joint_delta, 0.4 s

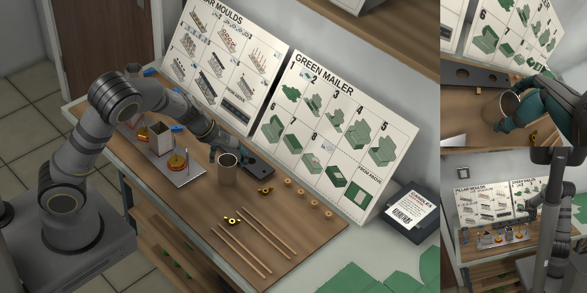R joints 31 26 36 117 -79 40 108, 501 -59 87, 0 0 -100, 71 -71 0, 68, tips 13 -1 105, 20 79 105, 5 79 105. Torso joints 578. Base. Camera -308 -939 1349, 47 53 -71, 75 -66 1

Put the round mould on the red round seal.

R494509493500486499514501t500500500i500500500m500500500
